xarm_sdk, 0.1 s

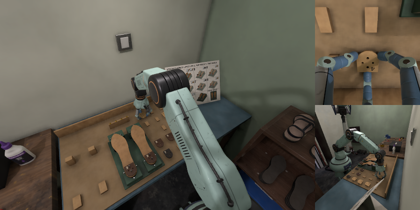R 612 -59 29, 0 1 -100, 50 87 0, 44, tips 0 -29 147, 26 16 146, -26 15 146. Base. Camera 43 167 676, 63 -38 -68, -52 -86 0
arm.set_servo_cartesian([611.6, -59.0, 28.6, 179.8, -0.2, 150.0])
arm.set_gripper_position(262)
arm.move_thumb(0.0, -29.5, 146.5)
arm.move_index(25.9, 15.7, 146.4)
arm.move_middle(-26.0, 14.9, 146.1)
base.move(0.0, 0.0, 0.0)

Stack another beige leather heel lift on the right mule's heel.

arm.set_servo_cartesian([606.8, -57.2, 33.6, 179.8, -0.2, 150.0])
arm.set_gripper_position(174)
arm.move_thumb(0.0, -20.4, 143.8)
arm.move_index(14.8, 8.6, 142.8)
arm.move_middle(-15.8, 9.4, 142.4)
base.move(-0.1, 0.0, 0.0)
